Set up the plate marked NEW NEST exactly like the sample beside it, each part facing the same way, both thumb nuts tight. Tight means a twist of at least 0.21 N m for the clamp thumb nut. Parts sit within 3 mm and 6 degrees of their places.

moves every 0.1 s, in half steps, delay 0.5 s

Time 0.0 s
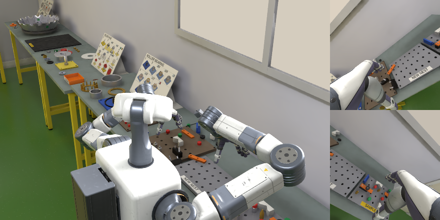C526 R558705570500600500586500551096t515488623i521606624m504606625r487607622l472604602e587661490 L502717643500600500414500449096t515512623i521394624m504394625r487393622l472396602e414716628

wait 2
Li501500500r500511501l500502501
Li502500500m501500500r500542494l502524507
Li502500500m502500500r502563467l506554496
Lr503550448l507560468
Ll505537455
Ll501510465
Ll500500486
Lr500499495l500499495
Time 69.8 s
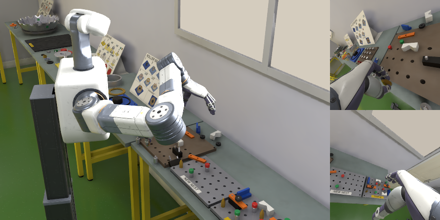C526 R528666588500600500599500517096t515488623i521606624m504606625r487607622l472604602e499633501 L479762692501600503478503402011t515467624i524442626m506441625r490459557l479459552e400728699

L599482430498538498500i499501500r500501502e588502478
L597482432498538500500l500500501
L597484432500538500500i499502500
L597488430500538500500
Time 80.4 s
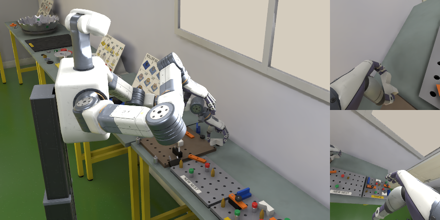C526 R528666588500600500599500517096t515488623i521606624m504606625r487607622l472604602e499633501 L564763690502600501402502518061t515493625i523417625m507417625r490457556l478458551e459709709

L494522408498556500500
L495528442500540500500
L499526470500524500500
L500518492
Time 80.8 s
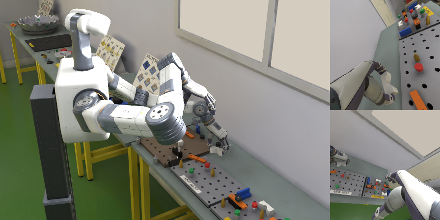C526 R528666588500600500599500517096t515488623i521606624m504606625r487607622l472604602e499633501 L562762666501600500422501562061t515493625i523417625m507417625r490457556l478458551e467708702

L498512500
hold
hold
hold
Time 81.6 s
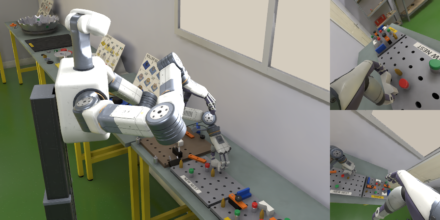C526 R528666588500600500599500517096t515488623i521606624m504606625r487607622l472604602e499633501 L561768650501600499449502586061t515493624i523417625m507417625r490457556l478458551e473707693

L500514500
L500516498
L498516500
L500512500
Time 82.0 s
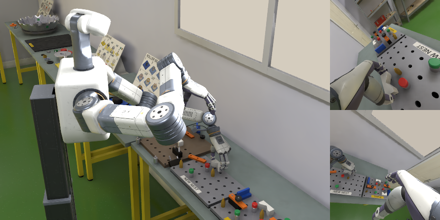C526 R528666588500600500599500517096t515488623i521606624m504606625r487607622l472604602e499633501 L561769650501600498450502587061t515493624i523417625m507417625r490457556l478458551e473708692

L500508502
hold
hold
hold
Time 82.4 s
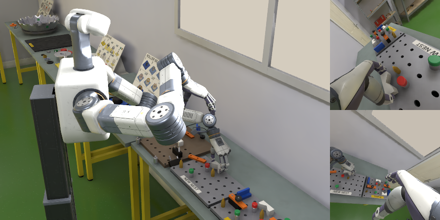C526 R528666588500600500599500517096t515488623i521606624m504606625r487607622l472604602e499633501 L561772650501600498450502587061t515493624i523417625m507417625r490457556l478458551e474708691

hold
Lt500493500i500503500m500504499
L500500502500502500500t499500500i499500500m500501500
Lt500502500i500498500m500498500
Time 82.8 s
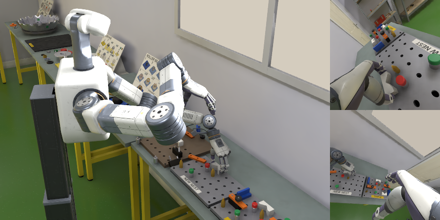C526 R528666588500600500599500517096t515488623i521606624m504606625r487607622l472604602e499633501 L561773650501600498450502587061t515493624i523417625m507417625r490457556l478458551e474708690

L500500500t500504500i500496500m500496500
Lt500507500i500492500m500492500r500501502l500501501
Lt500504500r500503503l501503503
Lt500501500i500497500m500496500r500502506l500501504
L500492500r500501504l501501503
L498476502500504500500r500500503l500499504
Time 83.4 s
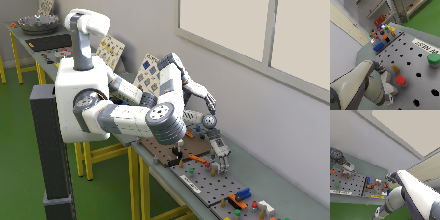C526 R528666588500600500599500517096t515488623i521606624m504606625r487607622l472604602e499633501 L561773650501600498451502587065t515495624i523414625m507415625r490457556l478458551e474708690

L488460518500518500500t500489500i501512500m500512500r500500505l501501505
L471450543500536500500t500488500
L453454569500550500500t500489500i500512500m500512500
L442466585498558502500t500490500i500510500m500510500
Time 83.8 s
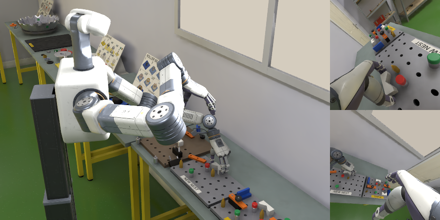C526 R528666588500600500599500517096t515488623i521606624m504606625r487607622l472604602e499633501 L561773650501600498451502587076t515499624i523408625m507408625r490460561l478460554e474708691

L436480591498560502500t500491500i500505500m500506500e493474550
L436488593498562502500t500498500i500504500m500505500
L434492593500562500500t500497500i500502500
L434492593500562502500t500498499i500503499m500503499
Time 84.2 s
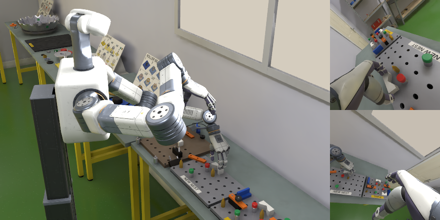C526 R528666588500600500599500517096t515488623i521606624m504606625r487607622l472604602e499633501 L558765655501600498464502593055t515489625i524419625m507418626r490460566l479461559e473705697

L436492593500560502500t500498500i500501500m499500500
L434492595498560502500t500499500
L434494595498560502500m500499500
L434494595500560502500
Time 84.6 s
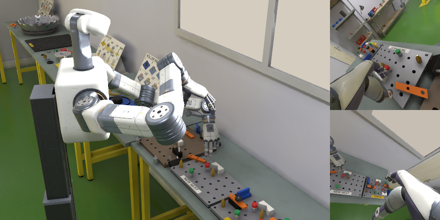C526 R528666588500600500599500517096t515488623i521606624m504606625r487607622l472604602e499633501 L547762670500600497497503600040t515481625i524426625m507426626r490460566l479461560e471702704

L436496593500562502500
L434502593500560502500
L440510583500556502500
L449524571502550502500
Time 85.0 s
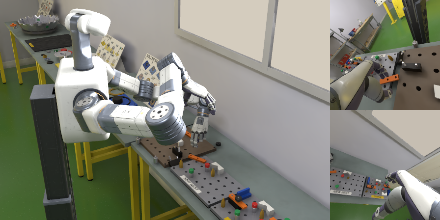C526 R528666588500600500599500517096t515488623i521606624m504606625r487607622l472604602e499633501 L533760690499600497541503591037t515479624i524428625m506427625r490460566l479461560e468698713

L465530545500538502500
L482528524500522502500
L494520506
L500512500502502500500
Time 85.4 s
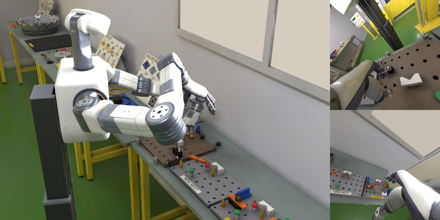C526 R528666588500600500599500517096t515488623i521606624m504606625r487607622l472604602e499633501 L521760707498600497573504569037t515479624i524428625m506427625r490460566l479461560e465695719

hold
hold
hold
L502508502500502500500
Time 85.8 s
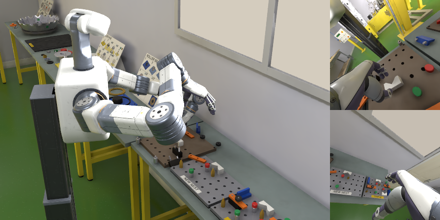C526 R528666588500600500599500517096t515488623i521606624m504606625r487607622l472604602e499633501 L515764715496600497586504551037t515479624i524428625m506427625r490460566l479461560e464695719

L504516504t500496500i500504500m500504500
L504528502500502498500t500495500i500502500m500502500
L502532500i500504500m500504500
L500530500t500495500i500505500m500505500
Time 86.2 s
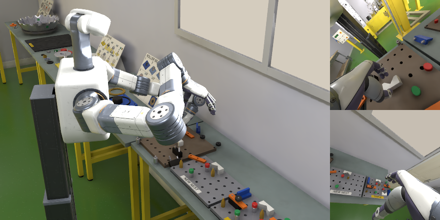C526 R528666588500600500599500517096t515488623i521606624m504606625r487607622l472604602e499633501 L515765715497600498586504551037t515479624i524428625m506427625r490460566l479461560e464695719

L500520500t500496500i500505500
L500512500t500496500i500505500m500505500
Lt500496500i500505500m500505500
L500504500t500496500i500506500m500505500
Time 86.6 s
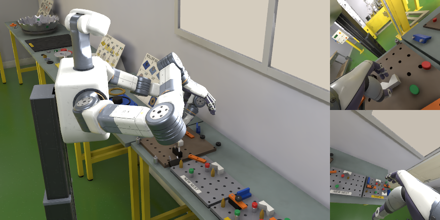C526 R528666588500600500599500517096t515488623i521606624m504606625r487607622l472604602e499633501 L515769716497600498587503550030t515475624i524430625m506430625r490460566l479461560e466696716

Lt500496500i499500500m500501500
Lt500496499i499503499m500502499
Lt500491497i499505498m500504498r500500498l500499498
Lt501487495i499508497m499507497r500500497l501500497
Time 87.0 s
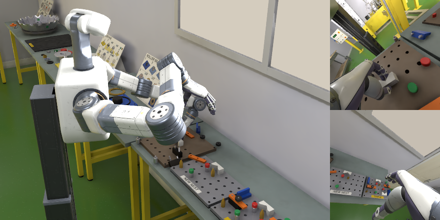C526 R528666588500600500599500517096t515488623i521606624m504606625r487607622l472604602e499633501 L515773716497600498587503550020t515471624i524436626m506436625r490460566l479461560e467697715

Lr500500497l501500497
Lt501487496i499508498m499507497r500500497l501500497
Lr500500497
Lr500500497l500500498
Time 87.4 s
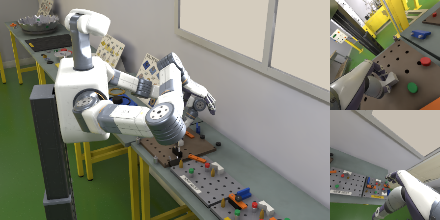C526 R527666588500600500599500517096t515488623i521606624m504606625r487607622l472604602e499633501 L515773716497600498587503550016t515469625i523437626m507437625r490460566l479461560e467697715

L500494500r500500497l500500498
L500484500
L500468498500492500500r500499497l500499498e490486522
L502448494500478500500e481484532
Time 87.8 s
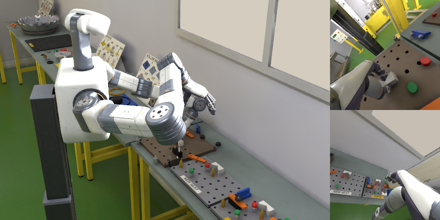C526 R528666588500600500599500517096t515488623i521606624m504606625r487607622l472604602e499633501 L515773716497600498587503550015t515468624i523438625m506438625r490460561l479461555e467697715

L506436478500458500500e471488535
L511434454500440500500r499499499l500499499e461500533
L517442430500426500500e457508529
L522454416498422500500
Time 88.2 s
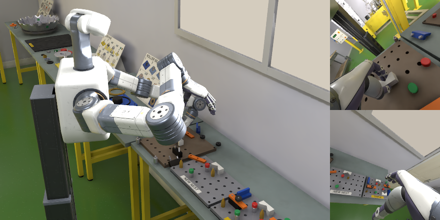C526 R528666588500600500599500517096t515488623i521606624m504606625r487607622l472604602e499633501 L515770715497600498586503551015t515468624i523438625m506438625r491460558l479460553e466696717

L522468408498422500500r500498499l500499499
L524478404498422500500
L524484402498420500500
L524490400498420500500
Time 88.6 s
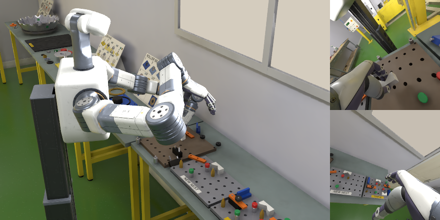C526 R528666588500600500599500517096t515488623i521606624m504606625r487607622l472604602e499633501 L517760710498600498568502573015t515468624i523439625m506438625r490459557l479459552e461695722

L524494400498420500500
L526498402500422498500
L526500400500422498500
L526502400500422498500
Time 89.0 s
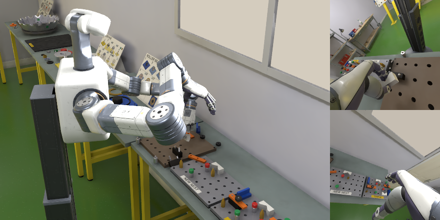C526 R528666588500600500599500517096t515488623i521606624m504606625r487607622l472604602e499633501 L522753690499600497517503598015t515468624i523439625m506438625r490457556l478458551e451700725

L526504398500422498500
L526504398500422498500
L526504398500422498500
L526504398500422498500
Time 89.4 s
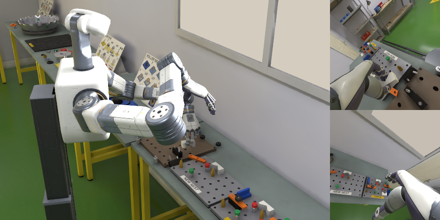C526 R528666588500600500599500517096t515488623i521606624m504606625r487607622l472604602e499633501 L527753672500600498466502594015t515468624i523439625m506438625r490457556l478458551e445705723

L526506396500420498500
L526508398502420498500
L526510398502420498500
L526514400502420498500e533532359
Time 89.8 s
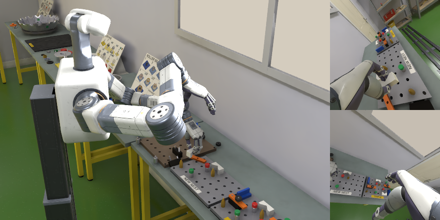C526 R528666588500600500599500517096t515488623i521606624m504606625r487607622l472604602e499633501 L531753656501600498429502570015t515468624i523439625m506438625r490457556l478458551e444711718

L526522400502420498500e537516359
L526530404502422498500e539504359
L520540416502428500500e540492377
L513544440504440498500e544480417
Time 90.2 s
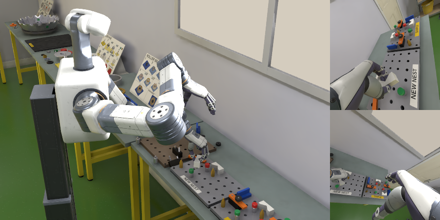C526 R528666588500600500599500517096t515488623i521606624m504606625r487607622l472604602e500633501 L536755635502600499402503519015t515468624i523439625m506438625r490457556l478458551e448725691

L509542468504456498500e537476455
L504532488502474498500e524484480
L502518498e516490498
L500508500e512494508
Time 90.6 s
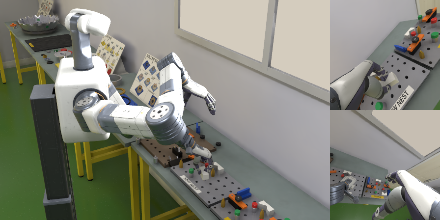C526 R528666588500600500599500517096t515488623i521606624m504606625r487607622l472604602e500633501 L541759619503600499403502474015t515468624i523439625m506438625r490457556l478458551e454727672

L500504500t500487496m500506498e510494508
Le506496504
hold
hold
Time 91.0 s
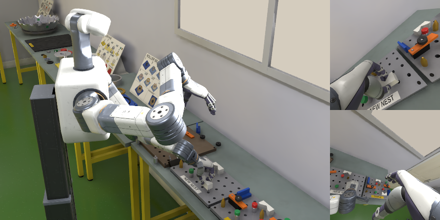C526 R528666588500600500599500517096t515488623i521606624m504606625r487607622l472604602e500633501 L542767613503600502414504450015t515468624i523439625m506438625r490457556l478458551e461724660

hold
L498502500498496498500
L498504500496494498500e504498506
L498506498
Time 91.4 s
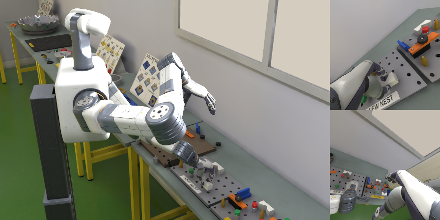C526 R528666588500600500599500517096t515488623i521606624m504606625r487607622l472604602e499633501 L542767613503600502414504450015t514468624i523439625m507438625r490457556l478458551e462723661

L502504500e514492514
L500508498e512492512
L500510500e514492512
L500514500e508494508
L500516502e508494508
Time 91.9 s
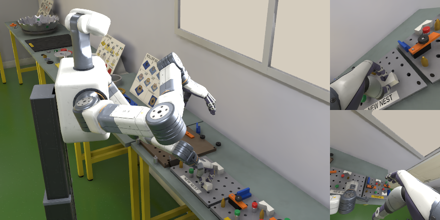C526 R528666588500600500599500517096t515488623i521606624m504606625r487607622l472604602e499633501 L542768613504600500415504448015t514468624i523439625m507438625r490457556l478458551e463723662

L500514500e508492508
L500512500e510492508
Le510492508
L500504500
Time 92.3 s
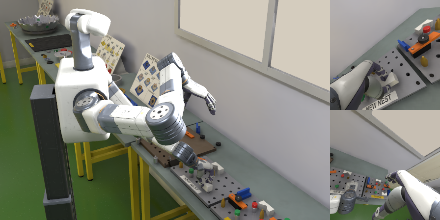C526 R528666588500600500599500517096t515488623i521606624m504606625r487607622l472604602e499633501 L542769612504600500415504448015t514468624i523439625m507438625r490457556l478458551e465721664

Le508494506
hold
Lt502487497m499507498
hold
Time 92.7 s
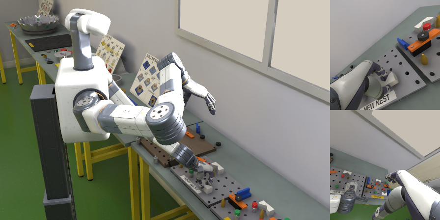C526 R528666588500600500599500517096t515488623i521606624m504606625r487607622l472604602e499633501 L542772613504600500415504448014t514468624i523439625m507438625r490457556l478458551e467720665

hold
Lt501493498i500503499m500503499
Lt500500499i500501500m500500499
Lt500502500i500498500m500498500
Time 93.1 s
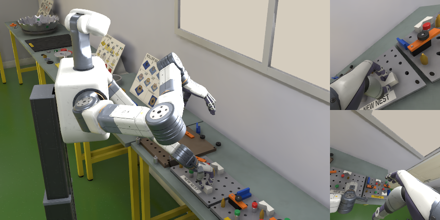C526 R527666588500600500599500517096t515488623i521606624m504606625r487607622l472604602e499633501 L542772613504600500415504448014t514468624i523439625m507438625r490457556l478458551e468719666

Lt500504500i500496500m500496500
Lt500505500i500493500m500494500r500501502l500501501
Lt500505500i500494500m500495500r500503503l501503503
Lt501503500i500497500m500498500r500501505l500501504
L498490500500502498500r500501504l500501503
L498474500500506498500l501501505
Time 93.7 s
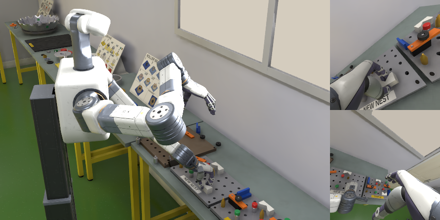C526 R528666588500600500599500517096t515488623i521606624m504606625r487607622l472604602e499633501 L542772613504600500415504448018t514470624i523438626m506436625r490457556l478458551e468719666

L486460514500518500500t500505500i500495500m500495500r500500502l501501504
L465452537500534500500r500500502l501500504
L441458563502550502500r500500502l500500502
L426470581502558500500r500500502e455488653
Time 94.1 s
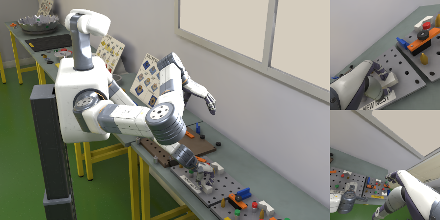C526 R528666588500600500599500517096t515488623i521606624m504606625r487607622l472604602e499633501 L542772613504600500415504448029t515475624i523431625m506431625r490459560l478460554e468719666

L420482586500562500500r500500502e447474661
L416490588500562502500r500500502e437460659
L416492584500562502500e431446647
L416494586502562502500e429430641
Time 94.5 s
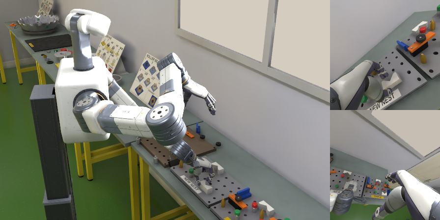C526 R528666588500600500599500517096t515488623i521606624m504606625r487607622l472604602e499633501 L539766615505600500410504457036t515478624i523428626m506428625r490459563l479461558e466719674

L418496586500562500500e427416631
L418496588500562502500
L418494588500562502500
L416496588500562502500
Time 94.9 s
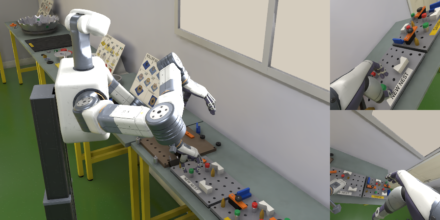C526 R528666588500600500599500517096t515488623i521606624m504606625r487607622l472604602e499633501 L523761633505600499400505500038t515480624i523426626m506426625r490459565l479461560e453713710

L418500586500562502500
L420504584500562500500
L429510577498556500500
L441522565498548500500
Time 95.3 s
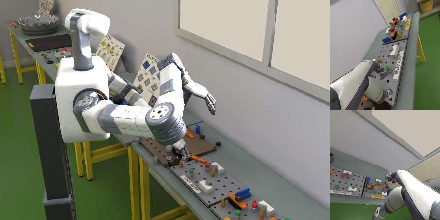C526 R528666588500600500599500517096t515488623i521606624m504606625r487607622l472604602e499633501 L507760649504600498408504540038t515480624i523426626m506426625r490459566l479461560e439696733

L463530547500536500500
L484530526500522500500
L496522510
L500512500
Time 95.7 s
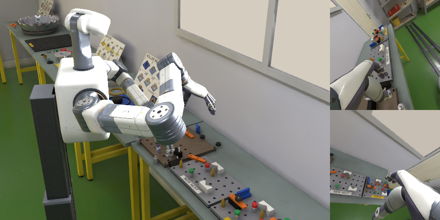C526 R528666588500600500599500517096t515488623i521606624m504606625r487607622l472604602e499633501 L491760664503600498432504573038t515480624i523426626m506426625r490459566l479461560e428676745

hold
hold
L500502500
L500502500500502500500
